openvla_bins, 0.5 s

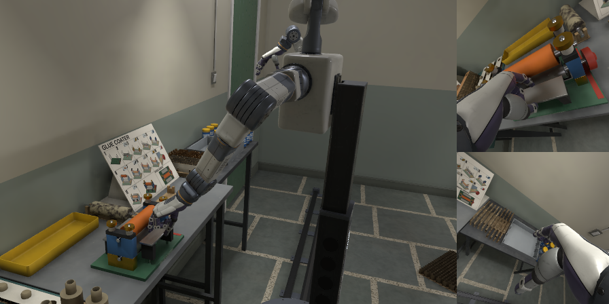R 202 -393 1881, -4 95 30, -91 -15 38, 96, tips 15 -12 123, 21 106 124, 4 106 125, -13 107 122, -28 104 102. L -200 255 1194, -9 95 30, 100 10 -2, 6, tips 12 -45 123, 24 -97 125, 5 -36 72, -10 -40 66, -21 -39 59. Base. Camera 701, 4 -95 -30

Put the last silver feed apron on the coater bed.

128 128 128 128 128 128 255 128 128 128 128 128 128 128 128 128 128 128 128 128 128 128 128 135 130 128 128 127 0 128 128 128 128 128 128 128 128 128 128 128 128 128 128 128 128 128 128
